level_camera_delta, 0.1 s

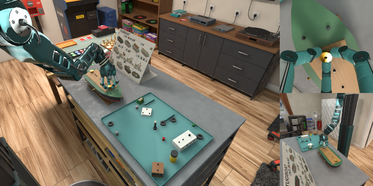R -190 652 882, -1 100 1, -97 -1 24, 19, tips 0 -19 151, 15 9 151, -15 8 151. Base. Camera 1586, 0 63 78, 100 0 0

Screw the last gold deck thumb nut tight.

R501499500499549500485t500510495i488493494m513492492
